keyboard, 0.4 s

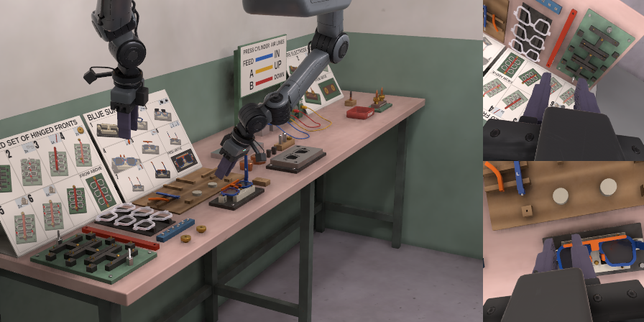R -62 685 2075, -43 87 25, 49 0 87, 23. L -275 444 1680, -8 96 26, -24 24 -94, 34. Base. Camera 776, 0 30 95, 100 1 0

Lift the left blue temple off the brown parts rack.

R> a84 f10 s9 L> f22 w36 i9 q30 l11 x12
